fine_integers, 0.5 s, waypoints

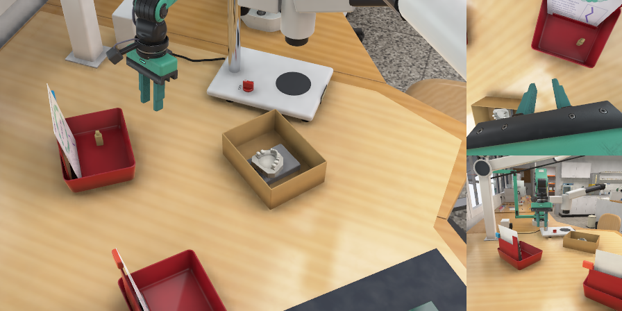R 613 -60 1058, 19 -2 -98, -37 -93 -5, 32. Camera 1513 496 2024, -62 -25 -74, -36 93 -1
61253,-6017,105850,-30511,5960,-3003,3158

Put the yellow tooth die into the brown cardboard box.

62239,-15898,104061,-29516,10337,-1817,3158
